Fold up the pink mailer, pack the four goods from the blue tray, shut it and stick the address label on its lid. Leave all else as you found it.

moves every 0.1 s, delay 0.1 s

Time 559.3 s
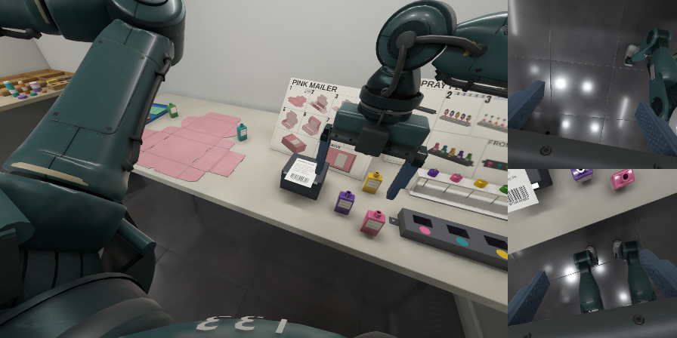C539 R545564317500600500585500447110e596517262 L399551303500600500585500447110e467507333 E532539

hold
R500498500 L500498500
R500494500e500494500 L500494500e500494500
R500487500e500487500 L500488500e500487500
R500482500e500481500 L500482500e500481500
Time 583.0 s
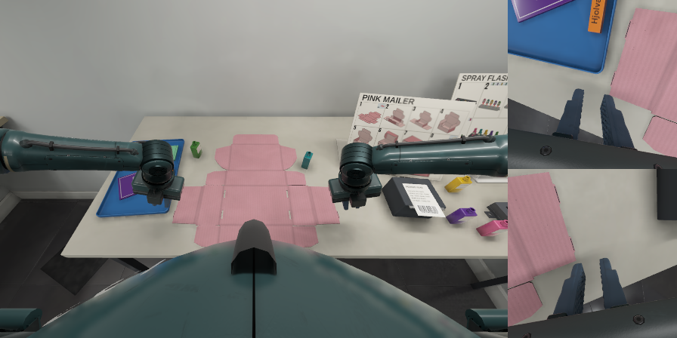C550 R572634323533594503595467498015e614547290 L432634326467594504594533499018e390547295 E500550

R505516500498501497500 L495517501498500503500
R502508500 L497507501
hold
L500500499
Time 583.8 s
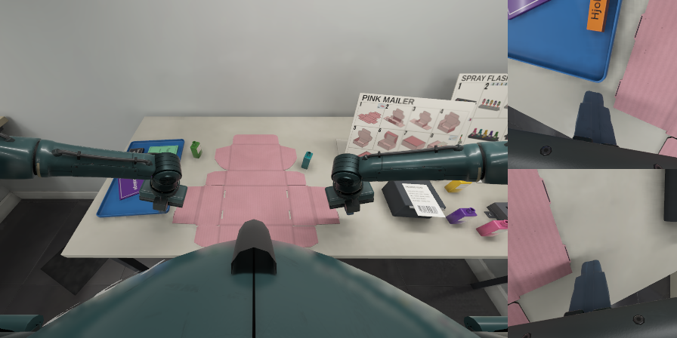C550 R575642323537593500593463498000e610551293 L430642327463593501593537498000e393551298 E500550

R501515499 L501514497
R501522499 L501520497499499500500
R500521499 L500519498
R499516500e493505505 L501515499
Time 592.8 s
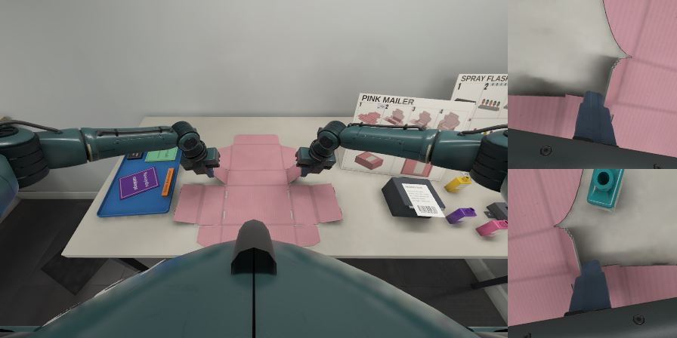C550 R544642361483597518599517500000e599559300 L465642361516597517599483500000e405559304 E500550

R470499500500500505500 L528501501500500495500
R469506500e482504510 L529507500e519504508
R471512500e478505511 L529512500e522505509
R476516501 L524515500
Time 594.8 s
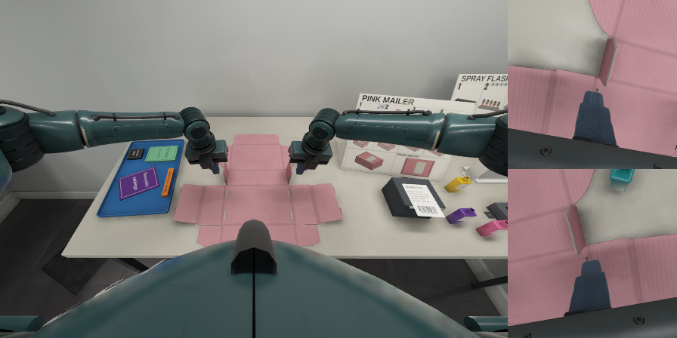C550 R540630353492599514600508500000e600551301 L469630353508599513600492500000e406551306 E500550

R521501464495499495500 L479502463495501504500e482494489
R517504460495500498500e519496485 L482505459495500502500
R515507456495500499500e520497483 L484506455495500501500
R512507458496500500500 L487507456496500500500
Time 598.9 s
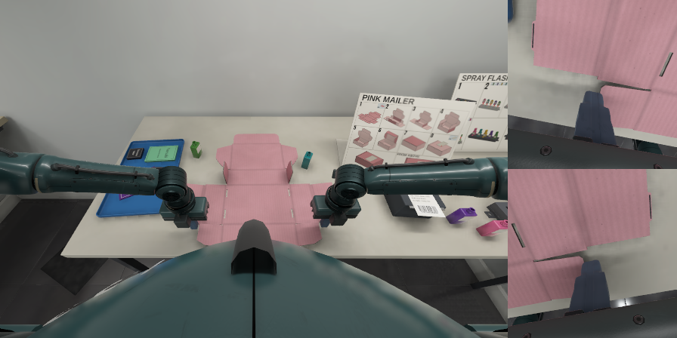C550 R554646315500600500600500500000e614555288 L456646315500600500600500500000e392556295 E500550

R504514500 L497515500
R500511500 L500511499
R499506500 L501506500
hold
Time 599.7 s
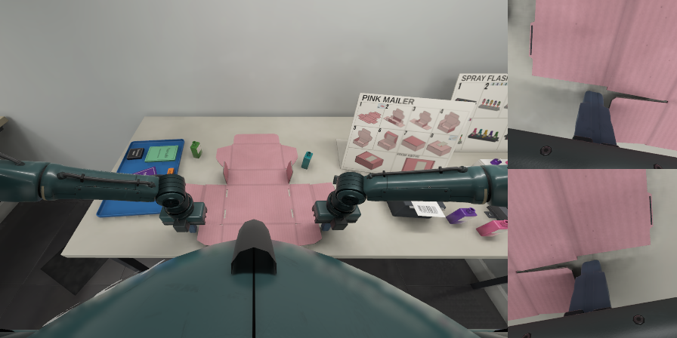C550 R556652315500600500600500500000e614558288 L454652315500600500600500500000e392559295 E500550

R494500502 L507500503
R493500501 L508500502
R493499500 L507498501
R493492500 L507491501
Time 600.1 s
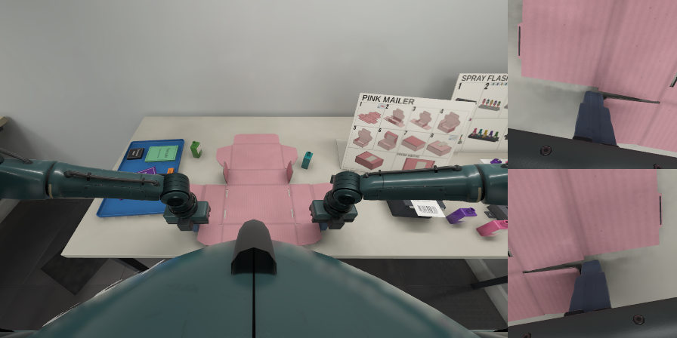C550 R554652315500600500600500500000e613558289 L456652316500600500600500500000e394560296 E500550

R492485500500500501500 L508484501
R489482500500500504500 L512482500500500497500
R486483500500500507500 L514484500500500493500
R483484500500500509500 L516486500500500490500
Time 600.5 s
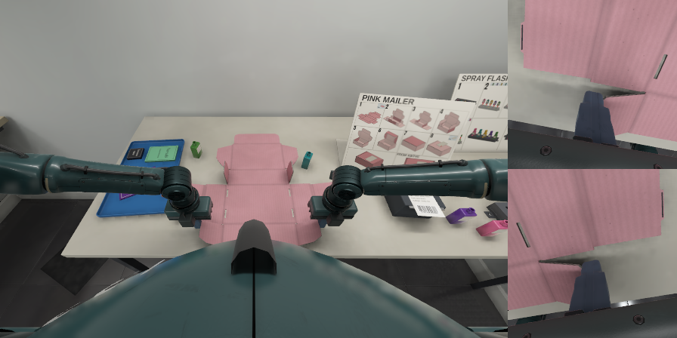C550 R551646316498600500600502500000e613556289 L459646316502600500600498500000e394558297 E500550

R481487500500500511500 L518488500500500488500e493496495
R478491500500500514500 L522491500500500487500e495499496
R476494500500500514500 L525493500500500487500e498502498
R474496500500500509500e495502505 L528496500500500490500
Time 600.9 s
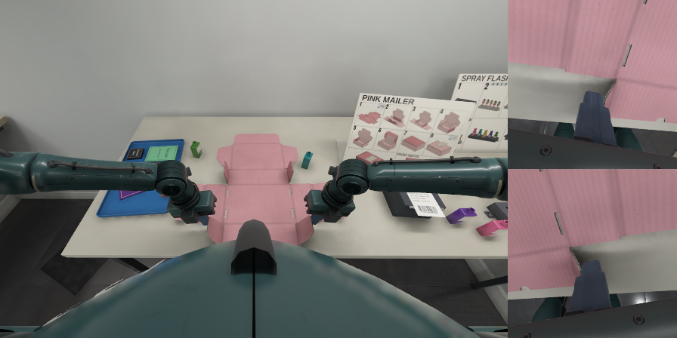C550 R544641316483599500599517500000e615555287 L466641316517599500599483500000e392557295 E500550

R471500500500500505500e486503514 L530501501
R471507500e481507517 L530507501501500498500
R473513500e479513516 L528512501
R476517499 L524516500
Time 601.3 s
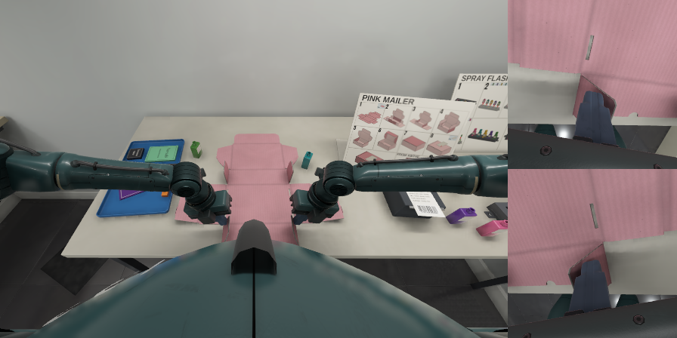C550 R532641316474597500597526500000e611557291 L479642316526597500597474500000e397560299 E500550

R481518499 L519518500
R486518500 L514518500
R491517501 L509517499
R496511501 L504511499
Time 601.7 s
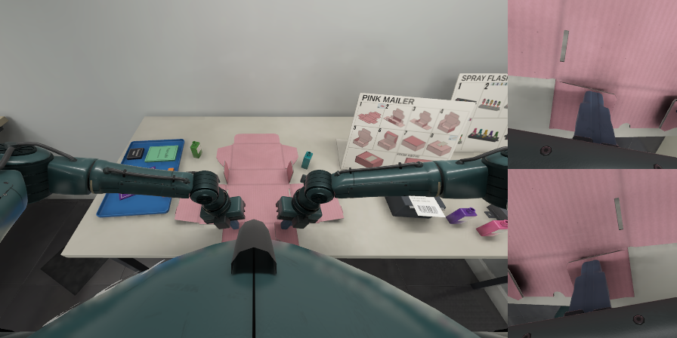C550 R524649316474597500597526500000e603564296 L487649316526597500597474500000e405566302 E500550

R499503500 L502503500
R498491500 L502491500
R499477500500500500500 L500477500499500500500
R507465500500500497500 L492466501500500503500
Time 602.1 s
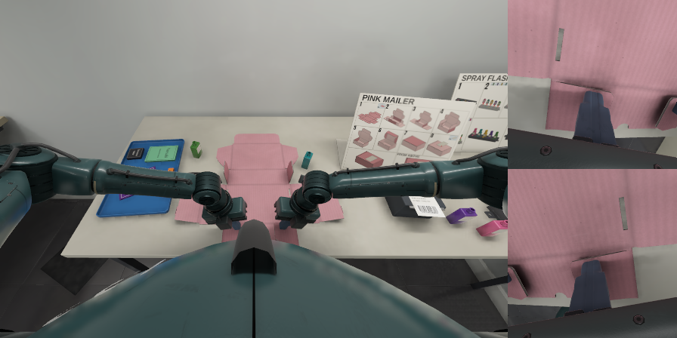C550 R523648315474597500597526500000e602564296 L488648315526597500597474500000e406566302 E500550

R516463499500500494500e511474499 L484463500500500506500e489473502
R527467500500500492500e515473495 L474465500500500508500e485471499
R531474500500498492500e516478492 L470472501499500508500e484476495
R517483495502487493500e507485497 L485482509499500503500e492486498
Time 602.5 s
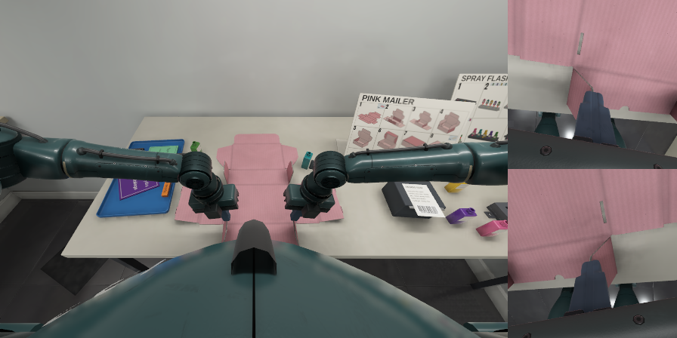C550 R529635316481598501598519500000e607555295 L482635316519598501598481500000e402556303 E500550

R499489492504474495500e495491506 L504489519500500497500
R488492489505463496500e487492512 L515495525500500495500
R484491487506457496500e482490515 L518497527500500494500
R483494485505459496500 L520501527500500494500
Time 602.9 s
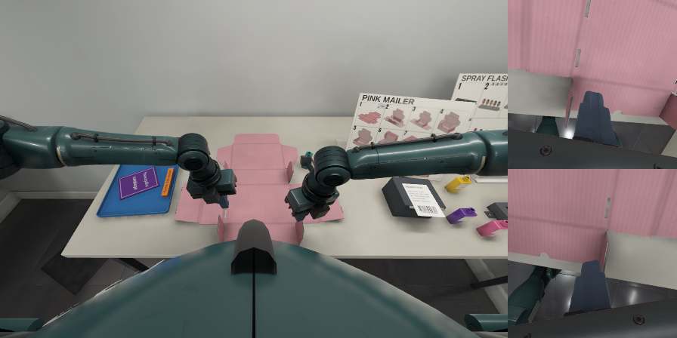C550 R530628312490599501590509542000e607550296 L482629324521598500598479500000e401553303 E500550

R483499484503462496500 L520506527500500496500
R479507482501462497500 L522511529500500496500
R475515480499460497500 L524516530501500496500
R472518479498459497500e459508519 L523517529501500497500
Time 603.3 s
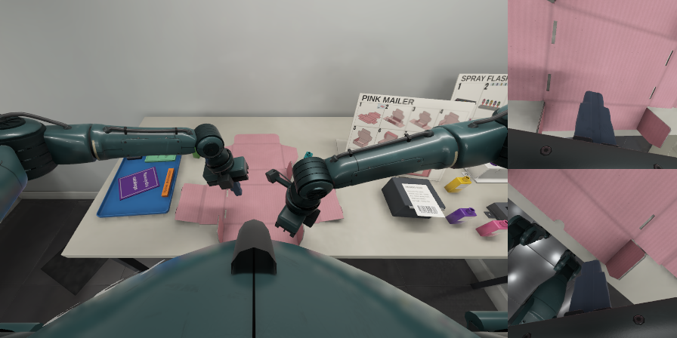C550 R522629304494600500551502586000e597548303 L491632337527596499596473500000e409556307 E500550

R473517480498462497500e458506517 L520515525501500497500
R480518484499472498500 L515511519
R489520490499483499500 L510507513
R495519495500492500500 L506504506500500499500
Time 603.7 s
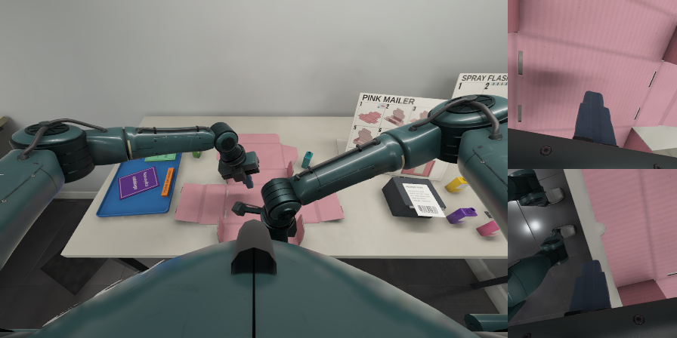C550 R512637297499600496504504600000e581551310 L499637346530595500595470500000e420562310 E500550

R498516498500498500500
R499509500
hold
hold
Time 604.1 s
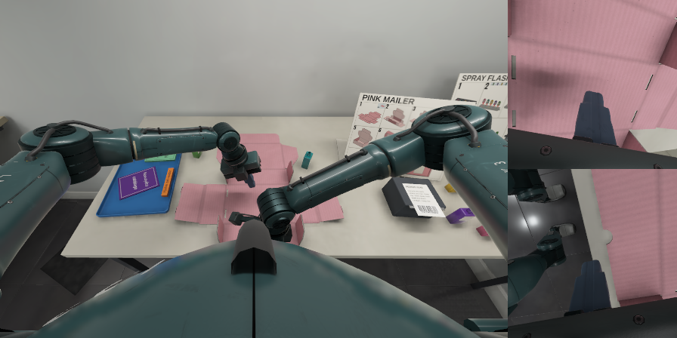C550 R511643296500600496500504600000e578556311 L500638347531595500595469500000e422563310 E500550

R501500500
L500502500500500500534
L500510502
R500501500 L501519503
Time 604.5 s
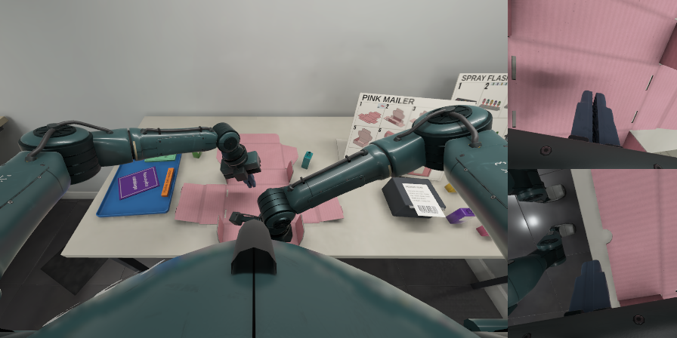C550 R511643296500600496500504600000e578556311 L500639347531595500595469500003e422563310 E500550

R500509501 L502523501
R500518502 L502522500e509508499
R500521503 L502517500e507506499
R500518502 L500513501
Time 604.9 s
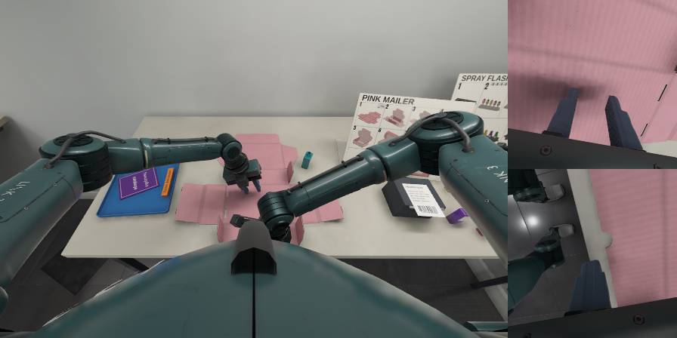C550 R511648297500600496500504600000e577558310 L501649348531595500595469500034e425568309 E500550

R500514502 L500512500
R499509503 L500510500
R499505506 L500510500
R500502510
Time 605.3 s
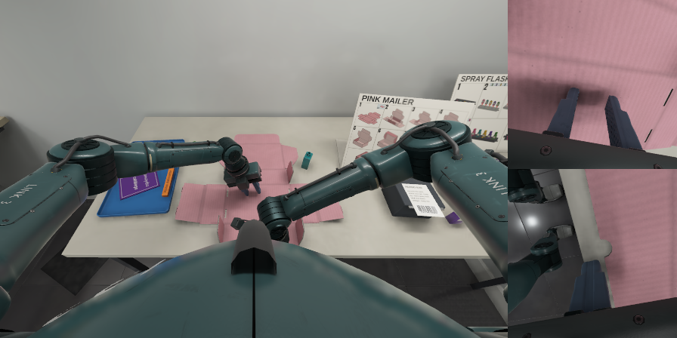C549 R511653298500600496500504600000e576562310 L501651349531595500595469500034e427570310 E500550

R500501514
R500501512
R501499511
R500497510
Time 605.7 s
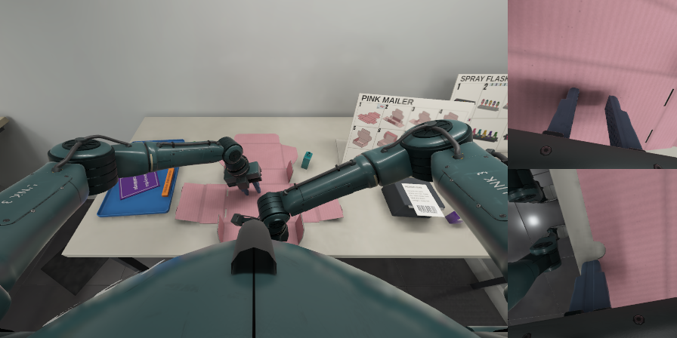C549 R511653301500600495500505600000e576562310 L501651349531595501595469500034e427570310 E500550

R499494508
R499492508
R499489509
R499487510
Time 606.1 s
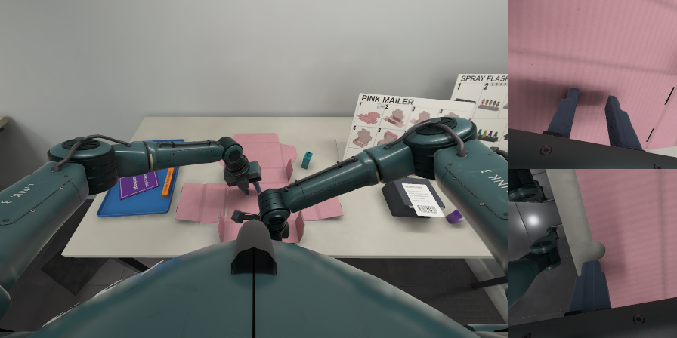C549 R511651301500600495500505600000e577561310 L501651349531595501595469500033e427570310 E500550

R499485512e501486503
R498485513
R498485515
R498485517
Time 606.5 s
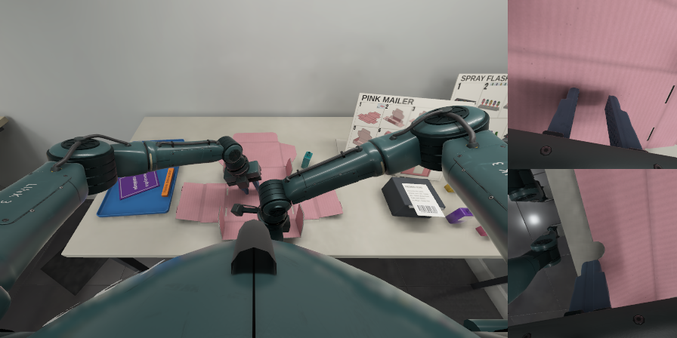C550 R512645304501600494500506600000e577556311 L501651350531595502595469499034e427569310 E500550

R498486519
R498487521
R498491521
R498497516
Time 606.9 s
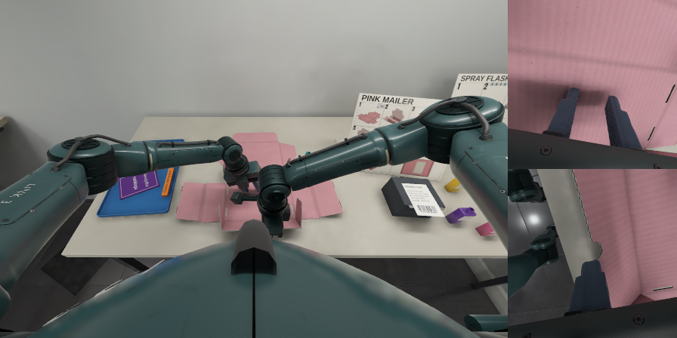C549 R511640308501600494500506600000e578552312 L501651350531595502595469499034e427569310 E500550

R499501505
R499504495
R498506487
R498506483
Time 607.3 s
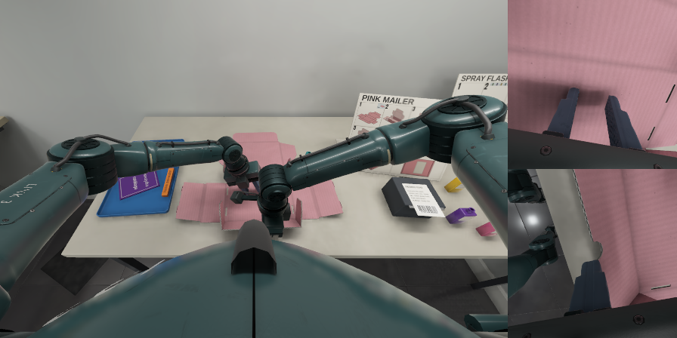C550 R511640307500600496500504600000e579552311 L501651350531595501595469499033e427569310 E500550

R500504482
R500503487
R500502493
hold
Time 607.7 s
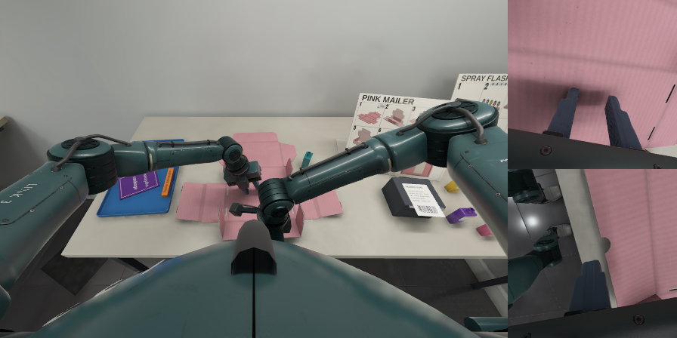C550 R511641301500600496500504600000e578554311 L501651350531595501595469499033e427569310 E500550

hold
hold
R503500508502499500540
R505500516504497500540
R503500517505498500540
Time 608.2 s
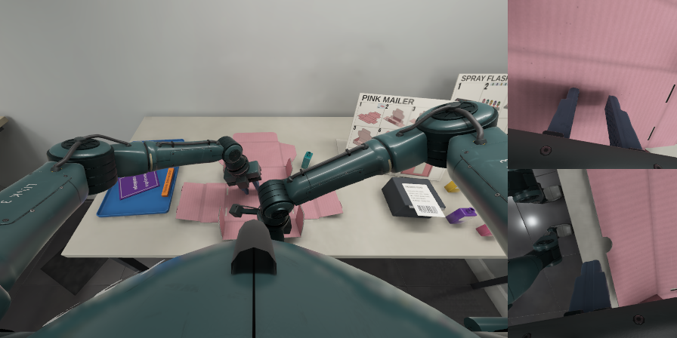C550 R511641302500600498500502600002e579554311 L501651350531595501595469499033e427569310 E500550

R501501515506499500540e498496501
R500502514507500500540e496495502
R499504512507500500540e497500501
R499507509507500500532e497505500
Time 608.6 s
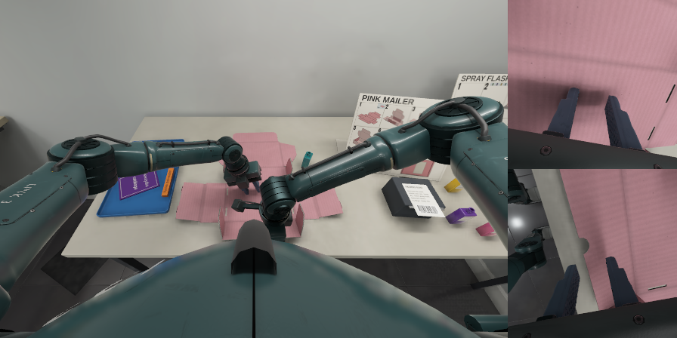C550 R512642307500600505497495600034e578552311 L501651350531595501595469499033e427569309 E500550

R499509507507500501500e497505500
R500514505505500501500
R500517504503500500500
R500515505
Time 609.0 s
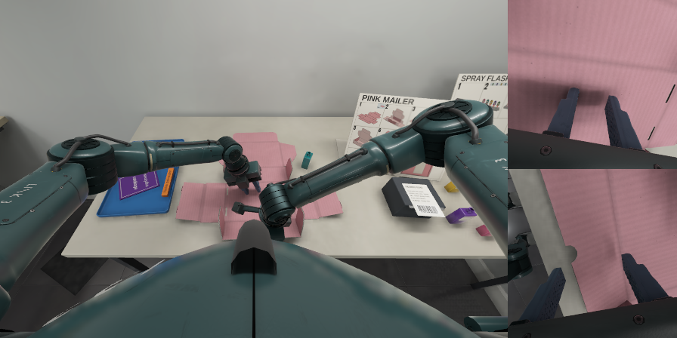C550 R512645311499599515498485599069e577555311 L501651350531595501595469499033e427569310 E500550

R500510507
R500503510500500502500
R501497512500500504500
R501491513500500506500
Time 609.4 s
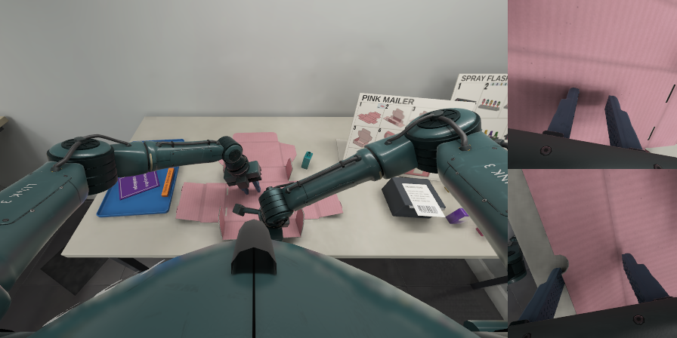C550 R512650314499598517498483598070e577557311 L501651349531595501595469499033e427569309 E500550

R501486514500500506500
R501485517499500507500
R501488518499500507500
R501491519499500507500
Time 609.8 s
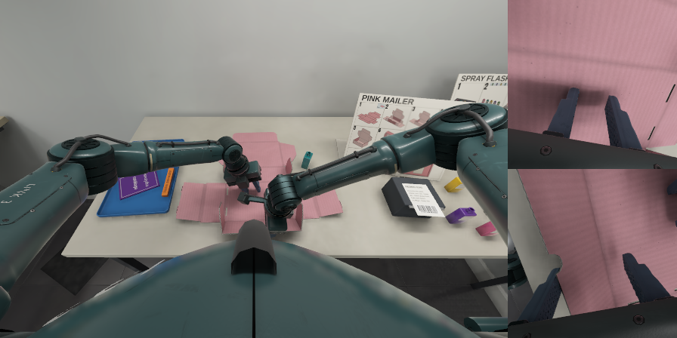C550 R512645318489598515499485599072e583554310 L501651350531595502595469499033e427569310 E500550

R500494520498500507500
R500497521497500507500
R499501521497500506500
R499504519495499504500
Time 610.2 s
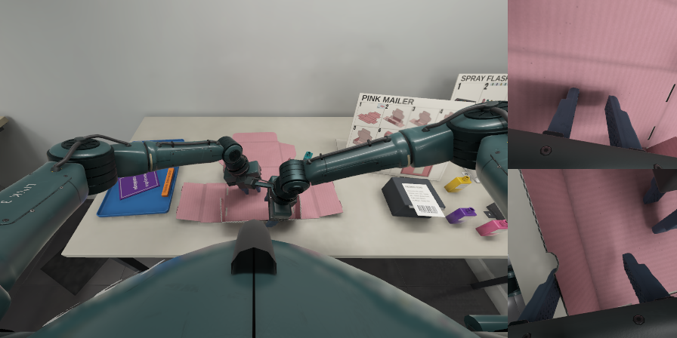C550 R512642324480597512500488599072e588552308 L501651350531595502595469499033e427569310 E500550

R499505515494499503500
R500504510e497501501
Re498498501
R501501502500500500500
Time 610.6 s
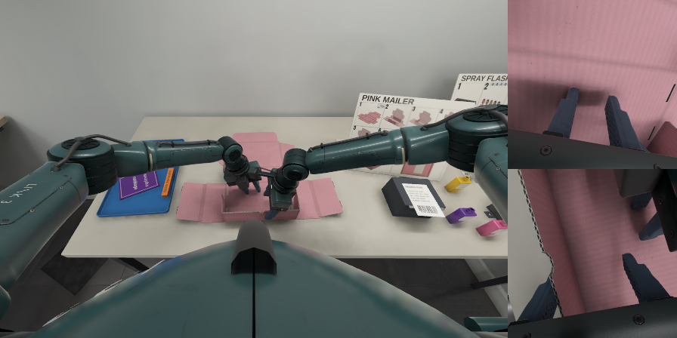C550 R511644330474596504499495600071e588553308 L501651350531595501595469499033e427569310 E500550

hold
hold
R501501496499499500460
R501501490498499500460
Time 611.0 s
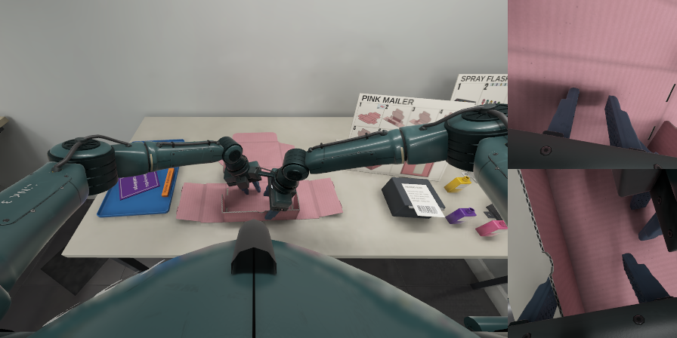C550 R512644331474596504499495600071e588553308 L501651350531595501595469499033e427570310 E500550

R501501488498499500460
R501500489498499500460
R501501490498500499460
R501501491498500499460
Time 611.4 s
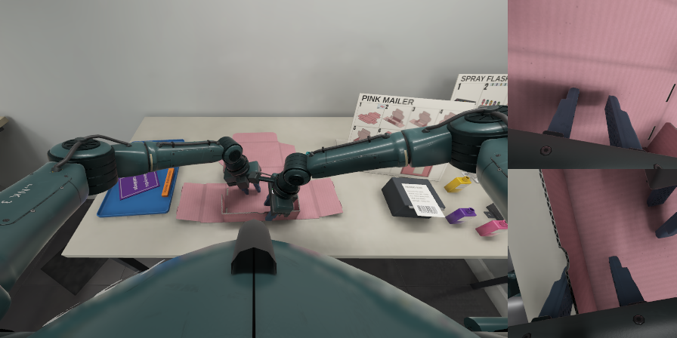C550 R512644325474596501497498600036e589554307 L501651350531595501595469499033e427570310 E500550

R501501495
R501501498499500500500
hold
L500507495
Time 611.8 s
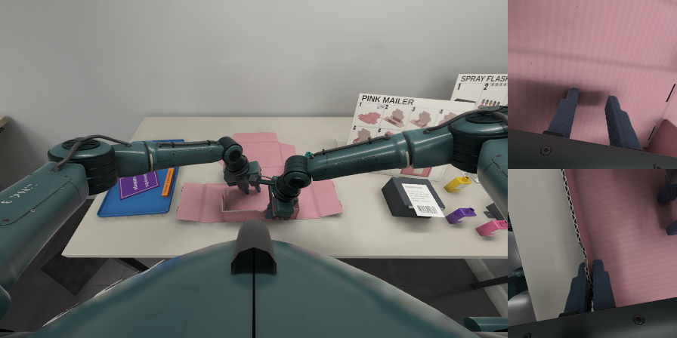C550 R512644323474597500497500600003e589554307 L501651350531595501595469499033e427570310 E500550

R500502501 L501497496
R500504502 L501484498498499500500
R501505501 L501472502499498500500
R501506500 L499467506500498500500
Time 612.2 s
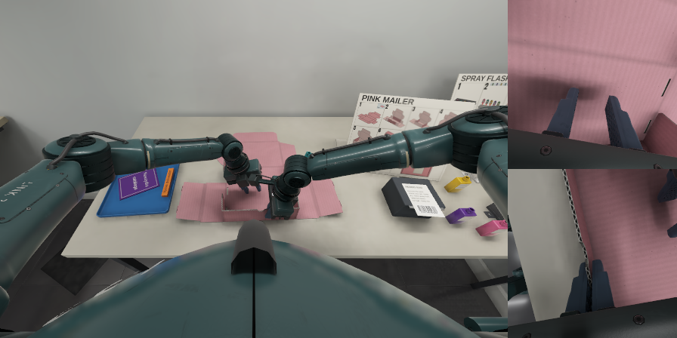C550 R512644323474597500497500600003e589554307 L501646349531595500595469500034e426568310 E500550

L495471508500499501500e495483505
L491477511499499502500e496483504
L486482515499499504500
L479486519499500507500
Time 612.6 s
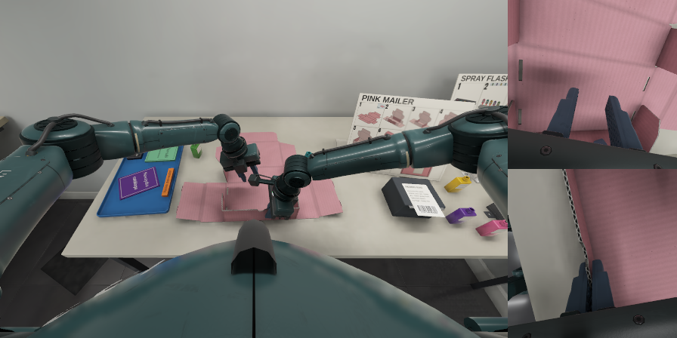C550 R512644323474597500497500600003e589554307 L499635352529596501596471502034e424561312 E500550

L472487525500500509500
L467487529500500510500
L469491528500500510500
L476496524501500509500
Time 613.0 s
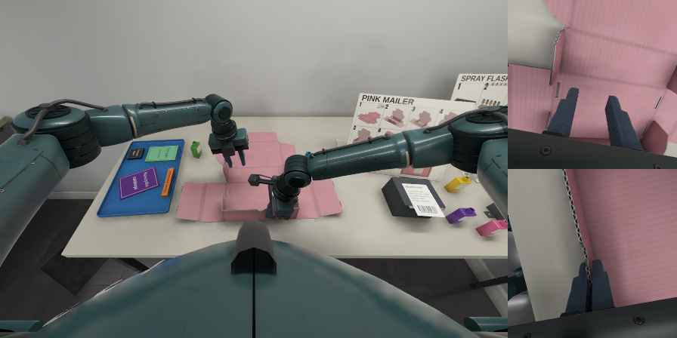C550 R512644323474597500497500600003e589554307 L486628364515599501599485503034e425556313 E500550

L480505521503500509500
L483513521506500508500
L487521518506499506500
L492525514505499505500
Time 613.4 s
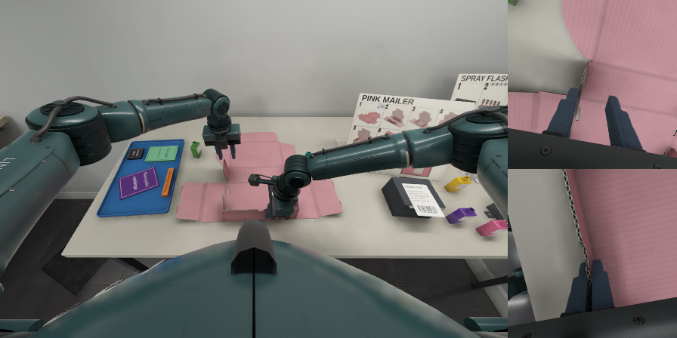C550 R512644323474597500497500600003e589554307 L477631373503600507600496502034e429555314 E500550

L496527507503500503500e512510500
L499526503
L500523501501500500500
L501518500
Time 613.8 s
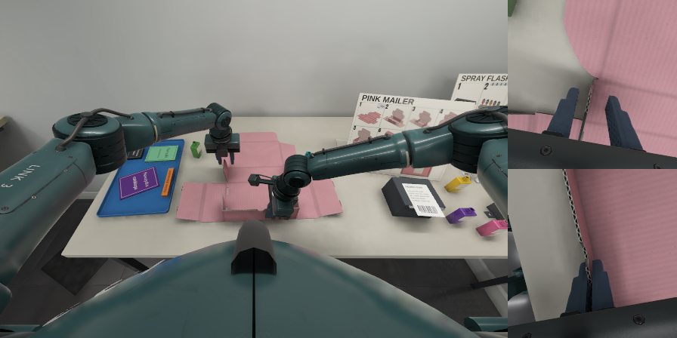C550 R512644323474597500497500600003e589554307 L476642375500599510600500503034e434560314 E500550

L500510501
L500504501
hold
hold
hold
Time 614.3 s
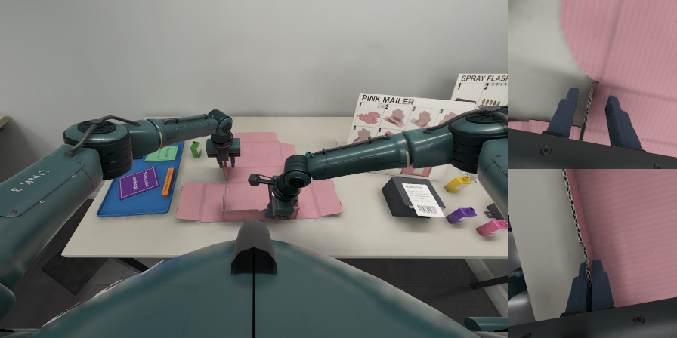C550 R512644323474597500497500600003e589554307 L476646375500599511600500503034e436563313 E500550

hold
hold
L500501501
hold
L501501501
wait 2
L500501501500500500466
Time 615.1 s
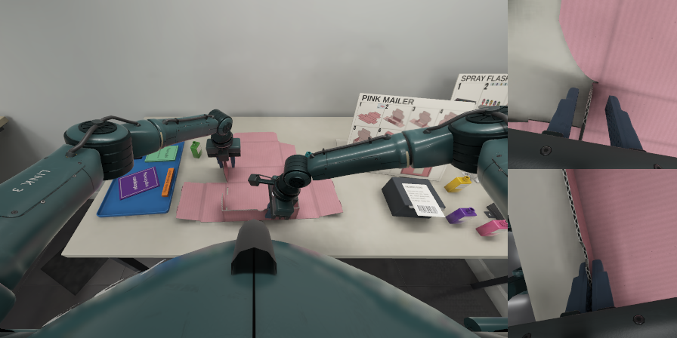C550 R512644323474597500497500600003e589554307 L476646376500599511600500503034e436563313 E500550

hold
hold
hold
hold
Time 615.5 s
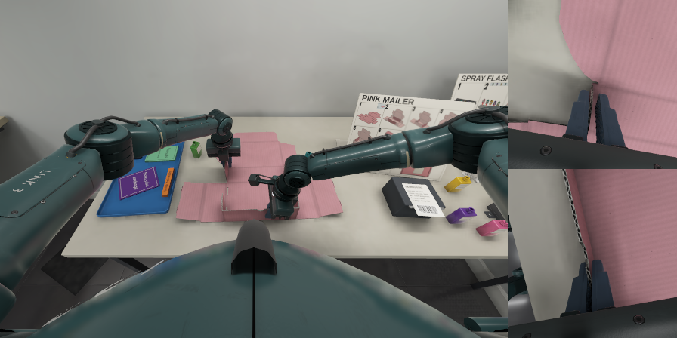C550 R512644323474597500497500600003e589554307 L476646376500599511600500503006e436563313 E500550

hold
hold
hold
L501499499501500500500
L501496497502500500500
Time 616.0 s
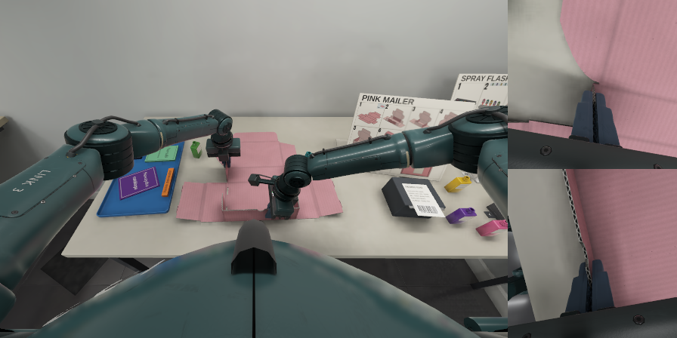C550 R512644323474597500497500600003e589554307 L476646376500599511600500503002e436563313 E500550

L501492494504500500500
L500489489506500500500
L501489485508500500500
L502489482507501499500
